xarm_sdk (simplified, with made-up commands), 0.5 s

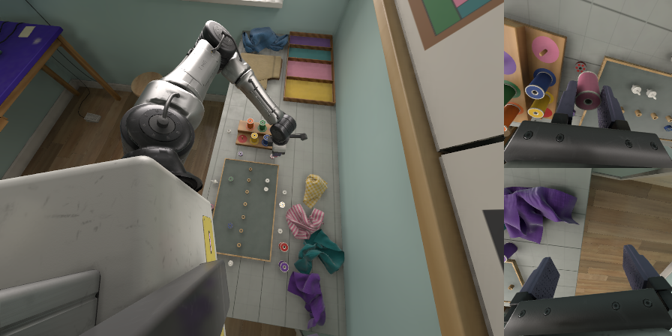R 293 -321 149, 0 0 -100, 0 -100 0, 94. L 354 387 113, 0 0 -100, -26 -97 0, 32. Head 79 69. Camera 171 55 814, 7 35 -93, 98 -20 0
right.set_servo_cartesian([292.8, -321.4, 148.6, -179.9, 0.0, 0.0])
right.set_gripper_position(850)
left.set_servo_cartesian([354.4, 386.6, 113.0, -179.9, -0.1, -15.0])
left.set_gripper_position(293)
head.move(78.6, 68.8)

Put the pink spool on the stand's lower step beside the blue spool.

right.set_servo_cartesian([292.9, -321.4, 148.6, -180.0, 0.0, 0.0])
left.set_servo_cartesian([393.8, 462.5, 101.6, -179.7, -0.2, -15.0])
left.set_gripper_position(204)
